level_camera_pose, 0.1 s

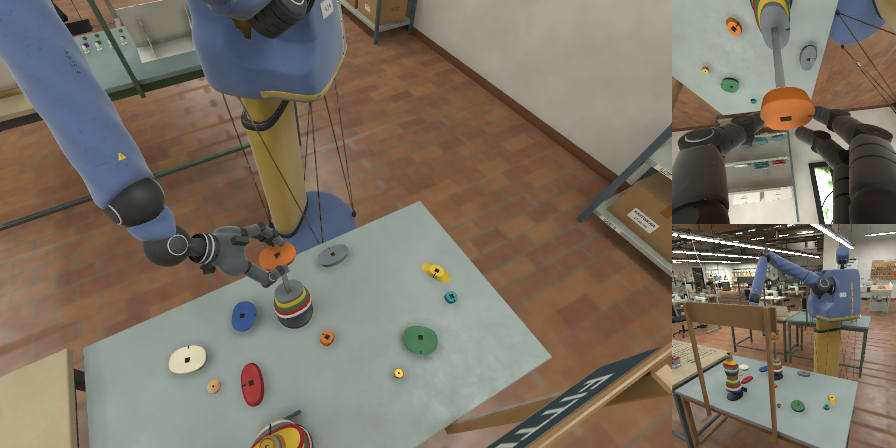R -150 694 394, 59 73 33, -35 -14 93, 51, tips 0 -37 176, 15 45 179, -15 26 175. Base. Camera 1076, -1 82 57, 100 1 0
R463673348559573533465486593051t500500500i500500500m500500500 B500500500

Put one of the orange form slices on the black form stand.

R463678348559573534465485593036t500514497i500480497
